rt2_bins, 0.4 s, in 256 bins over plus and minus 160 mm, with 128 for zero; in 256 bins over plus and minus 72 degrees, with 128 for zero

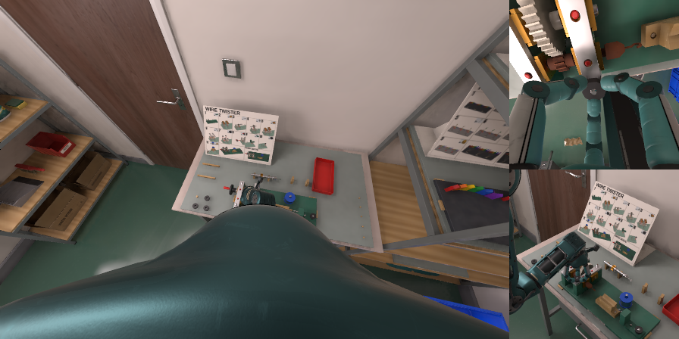R 347 31 123, 0 -1 -100, -76 -65 0, 21, tips 0 -18 151, 16 9 151, -18 10 151. Base. Camera 98 5 912, 50 3 -87, 7 -100 0

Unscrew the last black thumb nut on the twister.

0 129 128 128 128 128 191 243 128 129 126 126 127 126 129 127 126 128 128 128
